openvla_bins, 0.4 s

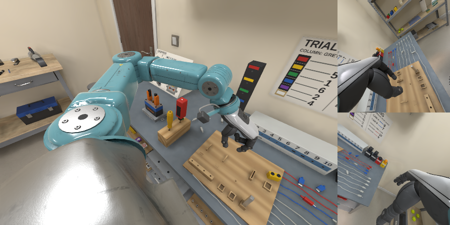R 501 343 -126, 0 76 65, 87 -32 37, 96, tips 15 -12 123, 21 106 124, 4 106 125. L 203 107 409, 0 75 66, -91 -28 31, 14, tips 16 -26 125, 15 -67 125, 6 -43 74. Base. Head 61 40. Camera 584, 0 -76 -65

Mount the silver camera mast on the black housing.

128 128 128 128 128 128 255 128 128 128 128 128 128 128 128 128 165 188 109 125 158 154 37 128 128 128 128 128 128 128 128 128 128 128 128 128 128
